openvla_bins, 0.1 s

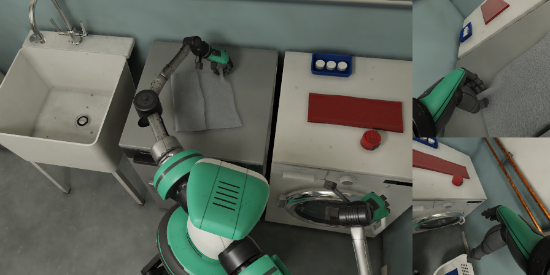R 466 223 1157, 9 48 87, 82 -53 21, 96, tips 15 -12 123, 21 106 124, 4 106 125, -13 107 122, -28 104 102. L 70 -287 1691, 11 47 88, -99 11 6, 21, tips 15 -28 124, 21 -65 125, 4 -63 125, -12 -61 122, -28 -65 109. Camera 1366, -10 -48 -87

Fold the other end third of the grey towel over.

128 128 128 128 128 128 255 128 128 128 128 128 128 128 128 128 128 128 128 128 128 128 127 128 128 128 128 128 35 128 128 128 128 129 128 128 129 128 128 130 128 128 130 128
